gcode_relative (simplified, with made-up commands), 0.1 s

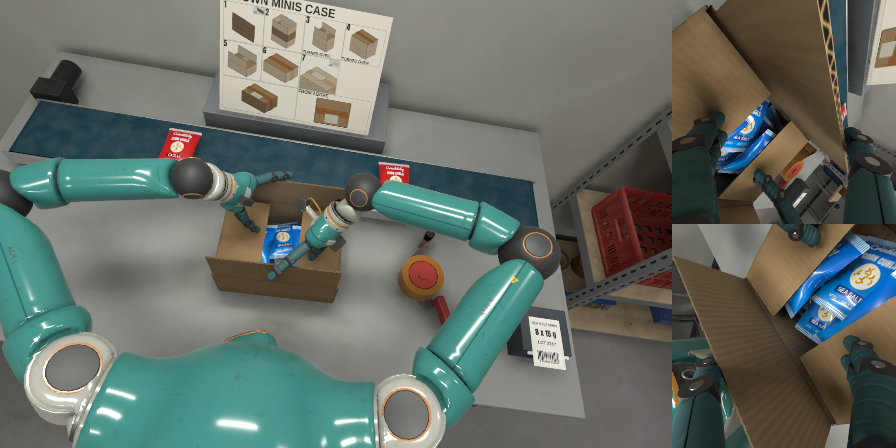R 358 -31 945, -36 49 -79, 67 -46 -59, 126, tips 0 -75 146, 12 73 147, -12 73 147. L 498 46 948, 35 -50 -79, 67 -46 58, 126, tips 0 76 146, 12 -72 147, -12 -72 147. Base. Camera 43 -62 1745, 47 -6 -88, 10 -99 11

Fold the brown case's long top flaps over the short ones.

T1 G91 G1 X3.2 Y-2.2 Z0.1 A-0.5 B-0.1 C-2.9 S126.1
T1 M100 (index) 0.0 0.9 -0.5
T2 G91 G1 X-3.1 Y2.7 Z-0.4 A0.6 B0.2 C-2.8 S125.7
